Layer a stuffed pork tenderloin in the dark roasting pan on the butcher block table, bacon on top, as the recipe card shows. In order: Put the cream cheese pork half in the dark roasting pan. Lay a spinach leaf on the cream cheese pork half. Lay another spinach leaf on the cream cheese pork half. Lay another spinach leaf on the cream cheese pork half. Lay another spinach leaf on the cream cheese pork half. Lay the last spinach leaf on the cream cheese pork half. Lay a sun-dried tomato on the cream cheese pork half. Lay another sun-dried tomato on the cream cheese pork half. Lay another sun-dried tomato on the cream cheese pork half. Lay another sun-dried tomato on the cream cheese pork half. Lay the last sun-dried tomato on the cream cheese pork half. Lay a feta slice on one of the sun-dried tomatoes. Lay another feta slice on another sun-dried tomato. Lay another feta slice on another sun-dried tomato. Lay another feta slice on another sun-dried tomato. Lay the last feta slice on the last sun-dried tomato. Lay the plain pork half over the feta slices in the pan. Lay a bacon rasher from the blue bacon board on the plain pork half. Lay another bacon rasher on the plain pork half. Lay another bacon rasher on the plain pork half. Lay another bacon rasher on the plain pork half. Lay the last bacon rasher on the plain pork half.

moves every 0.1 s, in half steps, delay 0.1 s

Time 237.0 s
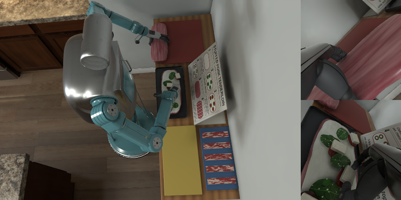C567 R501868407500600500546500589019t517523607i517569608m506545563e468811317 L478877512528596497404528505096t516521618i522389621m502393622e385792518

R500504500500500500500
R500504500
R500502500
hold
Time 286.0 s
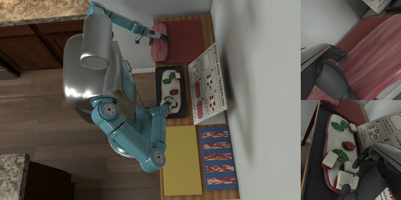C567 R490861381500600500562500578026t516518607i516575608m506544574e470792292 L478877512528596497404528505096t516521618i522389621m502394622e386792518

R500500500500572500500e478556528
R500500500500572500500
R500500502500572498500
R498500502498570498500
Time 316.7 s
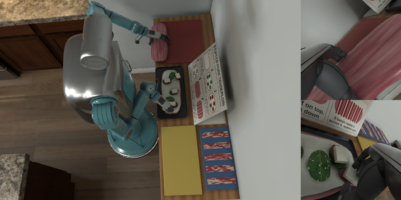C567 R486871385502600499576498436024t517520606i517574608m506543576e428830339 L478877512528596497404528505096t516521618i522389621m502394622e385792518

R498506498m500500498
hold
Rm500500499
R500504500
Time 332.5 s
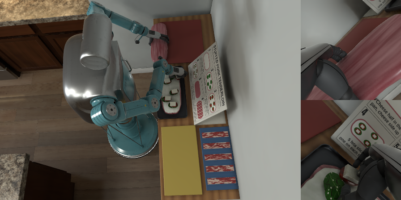C567 R507871440500600500600500504028t516517607i516576607m506544573e466808368 L478877512528596497404528505096t516521618i522389621m502394622e386792518

hold
Rt501504499i500497500
Rt501506499i501495500
Rt501505500
Ri500495500
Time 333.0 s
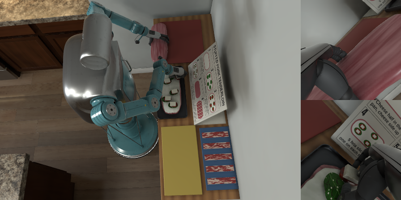C567 R507871440500600500600500504021t517522606i517572607m506544573e466808368 L478877512528596497404528505096t516521618i522389621m502394622e386792518

Ri500495500
Rt500501500
Rt500496500i501495501
Rt500500499i500499500
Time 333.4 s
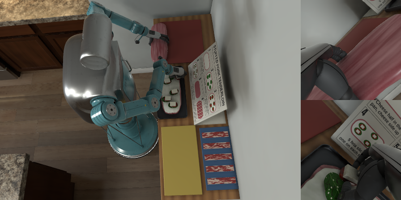C567 R507871440500600500600500504019t517522607i517568608m506544573e466808368 L478877512528596497404528505096t516521618i522389621m502394622e386792518

Rt500504499i500497499m500500499
Rt500506499i500496498m500500497
Rm500500497
Rt501506499i501494498m500500497
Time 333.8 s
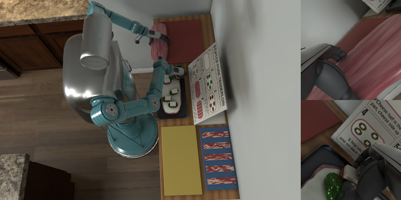C567 R507872440500600500600500504017t517524606i517567608m506544571e466808368 L478877512528596497404528505096t516521618i522389621m502394622e386792518

R498502498m500500497
Ri501493498m500500497
Rt500505499m500500497
hold
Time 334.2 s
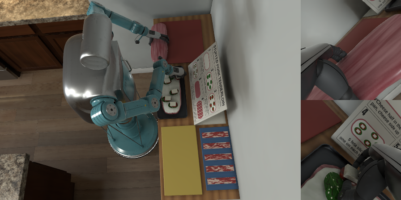C567 R507872440500600500600500504016t517525606i517567608m506544567e466808368 L478877512528596497404528505096t516521618i522389621m502394622e386792518

Rm500500497
R498498500
R498492500e510494498
R500482500t500506499i501492497m500501498e518490496
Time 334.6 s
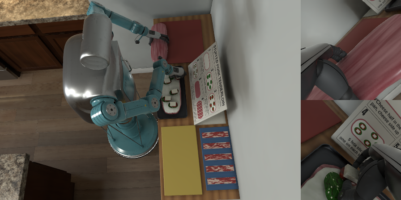C567 R507871440500600500600500504015t517525606i517567609m506544564e466808368 L478877512528596497404528505096t516521618i522389621m502394622e386792518

R502472498e520488494
R500470498e518488494
R500474500e516488496
R500484500e510492498
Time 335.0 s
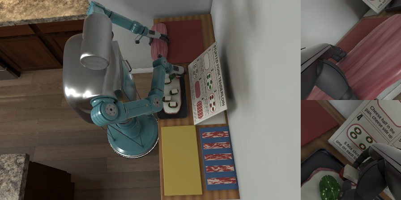C567 R507865439500600500600500504016t517525607i517567609m506545563e470806366 L478877512528596497404528505096t516521618i522389621m502394622e386792518

Re504496500
hold
hold
Re508492502
Re522478502
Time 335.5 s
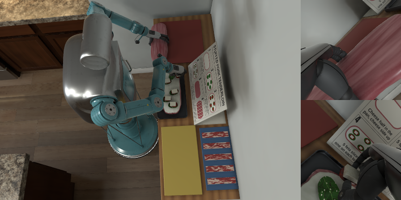C567 R507865439500600500600500504016t517525607i517567609m506545563e471804366 L478877512528596497404528505096t516521618i522389621m502394622e386792518

R500500500e532466504
Re532460506
Re530458510
R496498500500502500500e520468512
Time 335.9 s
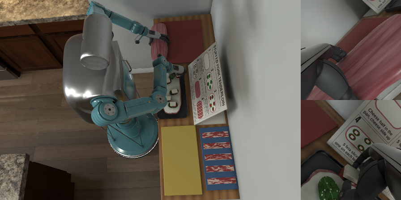C567 R507865440500600500600500504016t517525607i517567609m506545563e478797368 L478877512528596497404528505096t516521618i522389621m502394622e386792518

R488498502500508500500e502490512
R478500506500514502500e484512514
R470502508500518502500e470524520
R466506509500518500500e464528521
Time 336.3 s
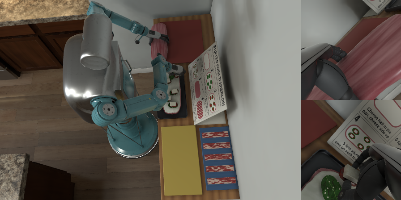C567 R504865440500600500600500497016t517525607i517567609m506545563e475798371 L478877512528596497404528505096t516521618i522389621m502394622e385792518

R468510508498516498500e464524521
R476516506498512500500e472514520
R488518504500506500500e486502514
R498516500e496498506
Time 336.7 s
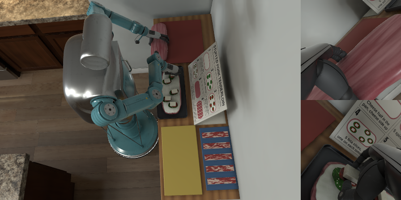C567 R498867442500600500599500486016t517525607i517567609m506545563e470801375 L478877512528596497404528505096t516521618i522389621m502394622e386792518

R500508498
hold
hold
R500500500
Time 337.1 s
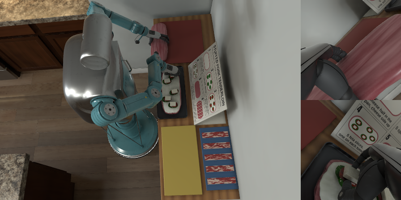C567 R498869442500600500599500486016t517525607i517567609m506545563e469801375 L478877512528596497404528505096t516521618i522389621m502394622e386792518

hold
R500504500
R500508500e502496504
R500508498e506492504
R500504498e506492504
R500502500
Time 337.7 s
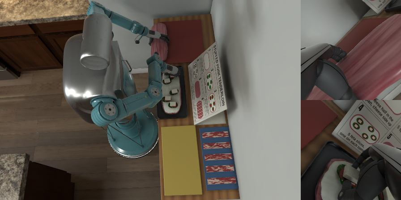C567 R498870442500600500599500486016t517525607i517567609m506545563e470799375 L478877512528596497404528505096t516521618i522389621m502394622e385792518

R500502500
hold
hold
Rt500503499i501496498
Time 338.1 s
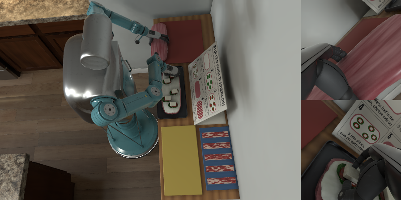C567 R498871442500600500599500486016t517525607i517567609m506545563e470799376 L478877512528596497404528505096t516521618i522389621m502394622e386792518

Rt500501500i500499500
Rt500499500i500501500
Rt500498500i500502500
Rt500497500
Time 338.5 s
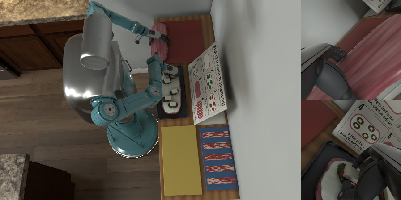C567 R498871442500600500599500486017t517525607i517568609m506545563e470799376 L478877512528596497404528505096t516521618i522389621m502394622e386792518

Rt500497501i500503500
Rt498493500i499508499m500499504
R500500500t499495499i499506499m500498507
Rt499497499m500499508
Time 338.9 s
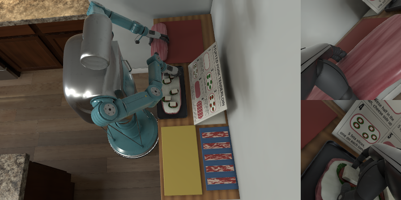C567 R498871442500600500599500486027t516518607i516575608m506543566e470799376 L478877512528596497404528505096t516521618i522389621m502394622e385792518

Rm500500506
Rm500501504
Rm500500503
R500494500m500500502
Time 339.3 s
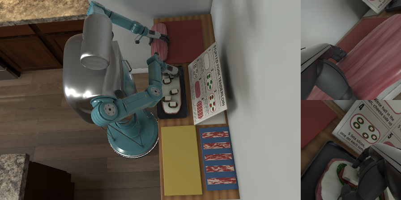C567 R498871442500600500599500486028t516517606i516576608m506544573e470799376 L478877512528596497404528505096t516521618i522389621m502394622e385792518

R500480500
R500464496e510500486
R500450492e510508476
R506450474500496500500e517514458
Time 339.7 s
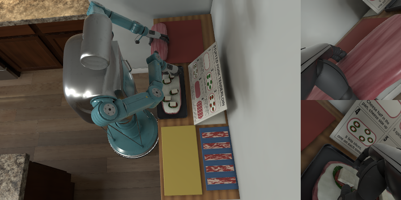C567 R498864441500600500599500486027t516517606i516576608m506543574e472800373 L478877512528596497404528505096t516521618i522389621m502394622e385792518

R513466444500492500500e531512430
R519482420500488500500e539508409
R521490412500486500500e540502401
R521490414500488500500e533496405
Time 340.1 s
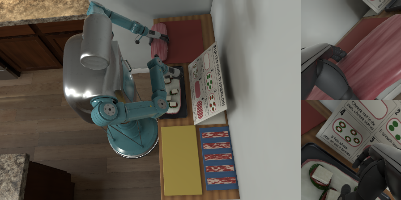C567 R501858427501600501600500494027t516517606i516576608m506543574e479801355 L478877512528596497404528505096t516521618i522389621m502394622e386792518

R521490420498488500500e525490410
R517490428498490502500e519488422
R513492440500492502500
R509496460500494500500
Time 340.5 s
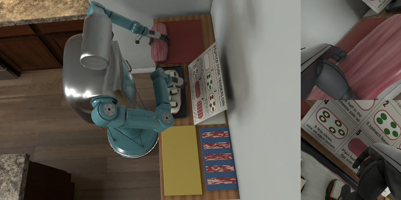C567 R505856412500600500600500502027t516517606i516576608m506543574e484799338 L478877512528596497404528505096t516521618i522389621m502394622e386792518

R504498480
hold
R500500500
hold
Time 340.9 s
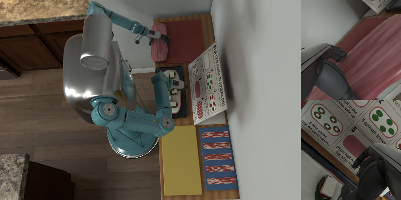C567 R506856409500600500600500503027t516517606i516576608m506543574e484799335 L478877512528596497404528505096t516521618i522389621m502394622e386792518

Re494508500
Re478530498
R500500500e462546497
Re454550499
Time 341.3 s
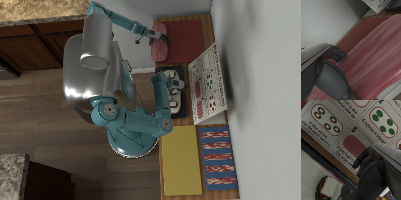C567 R506856409500600500600500503027t516517606i516576608m506543574e480804335 L478877512528596497404528505096t516521618i522389621m502394622e385792518

Re450548503
Re448548505
Re460536505
hold
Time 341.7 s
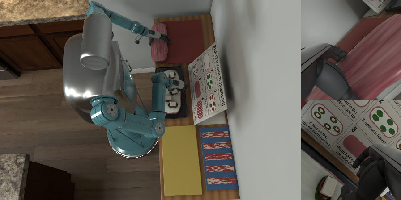C567 R506856409500600500600500503027t516517606i516576608m506543574e470814336 L478877512528596497404528505096t516521618i522389621m502394622e386792518

R500500500
hold
hold
R504500478
R511498452
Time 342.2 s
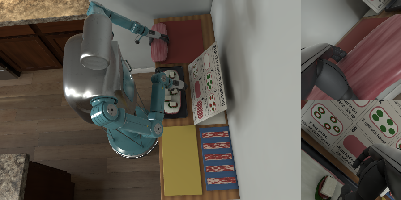C567 R506856409500600500600500503027t516517606i516576608m506543574e469814334 L478877512528596497404528505096t516521618i522389621m502394622e385792518

R515498428
R515498412
R518500398
R522500390e488472396
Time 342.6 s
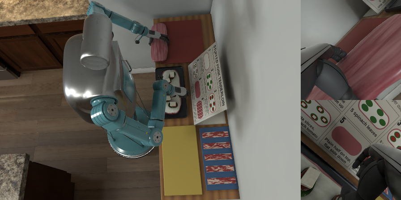C567 R509856393501600500600499503027t516517606i516576608m506543574e467812317 L478877512528596497404528505096t516521618i522389621m502394622e385792518

R524500386e486462396
R524498386
R524500386
R526500388
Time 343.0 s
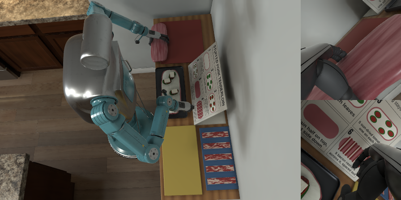C567 R513856372501600500600499503027t516517606i516576608m506543574e464806301 L478877512528596497404528505096t516521618i522389621m502394622e386792518

R532502390
R536506391e475444434
R540508393
R544508393500498500500
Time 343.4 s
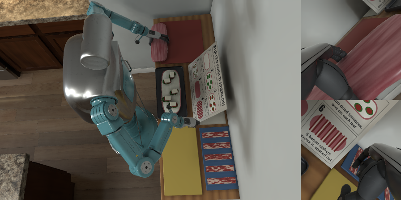C567 R521856346500600500600500503027t516517606i516576608m506543574e457793282 L478877512528596497404528505096t516521618i522389621m502394622e386792518

R546510395
R548508395
R548510395
R550510395
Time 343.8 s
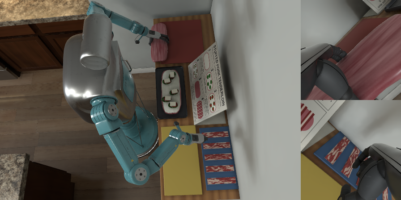C567 R531858323500600500600500504027t516517606i516576608m506543574e454785276 L478877512528596497404528505096t516521618i522389621m502394622e386792518

R550510397 L498494500500500496500
R550512397 L498492500500500494500
R548512397 L498490500500500494500
R546512397 L498486500500500496500
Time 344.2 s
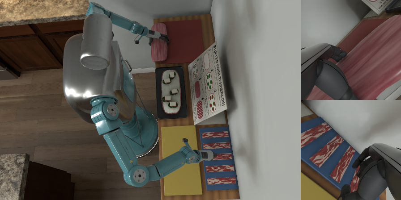C567 R541861301500600500600500504027t516517606i516576608m506543574e456782275 L477876512530595497405530505096t516521618i522389621m502394622e384793516

R544510403 L498484498500500498500
R539506411 L500478500
R531506426 L500476500500500502500
R525504444 L500474500500500504500
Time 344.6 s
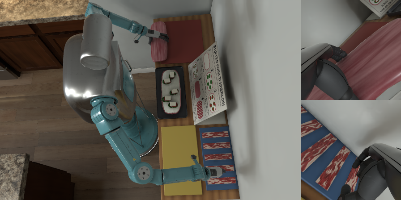C567 R550862281500600501600500504027t516517606i516576608m506543574e462784280 L477873512532595497405532505096t516521618i522389621m502394622e382791517

R512504470 L500482500
R504502490
hold
hold
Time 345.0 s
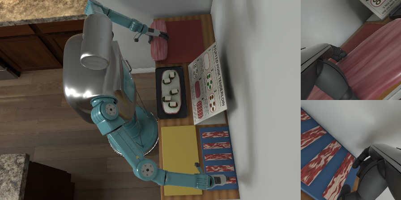C567 R552863276500600500600500504027t516517606i516576608m506543574e464785282 L477870512530595497405530505096t516521618i522389621m502394622e383789519

L510486492498500504500
L520476484496500508500
L530470474496500510500
L533468464496500514500
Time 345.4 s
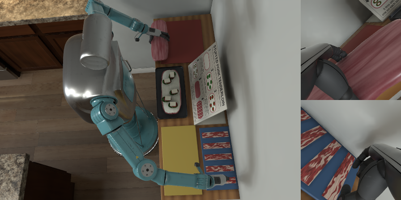C567 R552863276500600500600500504027t516517606i516576608m506543574e464785282 L480868510527596495404527504096t516521618i522389621m502394622e388785523

L533466450494500514500
L531468438496498512500
L529476424496498510500
L525480416496500508500
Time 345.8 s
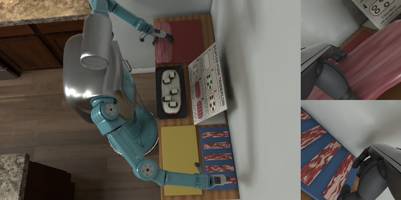C567 R552863276500600500600500504027t516517606i516576608m506543574e464785282 L487862499518598492402518502096t516521618i522389621m502394622e398782526

L521482412498500508500
L519484412498500506500e526550478
L517486410498500504500e526556472
L515490412498500504500e527560466
